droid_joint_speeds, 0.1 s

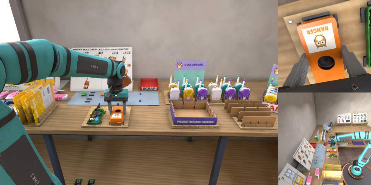R joints -35 -14 126 0 68 -21, 411 245 38, 0 0 -100, -83 56 0, 57. Base. Camera 97 -479 523, 47 77 -43, 85 -53 -2

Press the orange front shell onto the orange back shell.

[0.00, -0.03, -0.08, 0.00, 0.11, 0.00, 0.56, 0.000, 0.000, 0.00]
